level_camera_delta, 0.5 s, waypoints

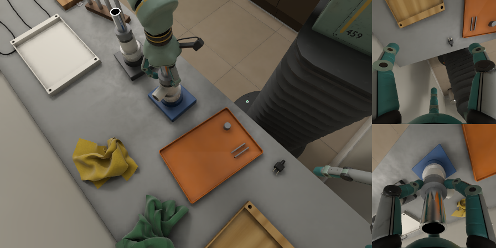R -71 494 338, -1 100 1, -43 0 -90, 47, tips 0 -32 146, 28 15 146, -27 15 146. L 313 391 -5, 0 100 0, -81 0 59, 142, tips 0 82 147, 71 -41 147, -71 -41 147. Base. Camera 1511, -3 94 34, 100 3 0

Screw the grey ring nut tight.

R499501499500500500516t500490500i508505500m491505500 L500500500 B500500500
